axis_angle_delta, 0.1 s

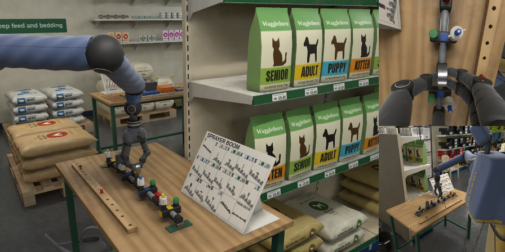R 427 -727 979, -3 -1 -100, -72 69 1, 17, tips 0 -19 176, 15 20 178, -15 20 177. Base. Camera -946 -1317 1584, 93 23 -28, 24 -97 -1

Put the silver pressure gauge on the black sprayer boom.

position: 0.0 0.0 0.0; gripper: 0.2; thumb: 0.0 1.7 -0.7; index: 0.0 -1.5 -0.5; middle: 0.0 -1.4 -0.5
